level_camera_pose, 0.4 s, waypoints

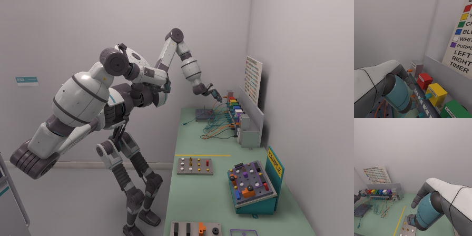R -81 246 871, 8 74 67, 99 -1 -11, 9, tips 21 37 153, 23 79 155, 9 54 92. L 357 589 1740, 70 71 -4, -21 15 -97, 13, tips 21 -35 153, 23 -81 155, 9 -55 93. Base. Camera 786, -1 40 92, 100 4 0
R480561468508574567599499489009t500500500i500500500m500500500 L589647685570571496479515403013t500500500i500500500m500500500 B500500500

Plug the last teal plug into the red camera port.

R480559469508558581600494494009i500501500 L584647687574566489458533415013
